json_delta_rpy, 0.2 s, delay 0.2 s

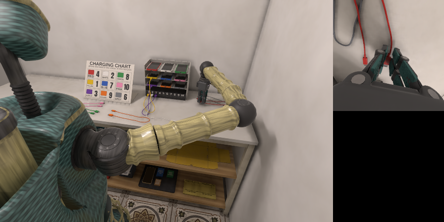R 787 -552 797, 0 0 -100, -92 38 0, 15. Base. Camera -329 -454 1392, 84 11 -54, 15 -99 3

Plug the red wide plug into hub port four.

{"arm": {"position": {"x": -29.2, "y": 28.8, "z": 1.9}, "rotation": {"roll": 0.1, "pitch": 0.1, "yaw": -9.7}, "grip": 0.10}}
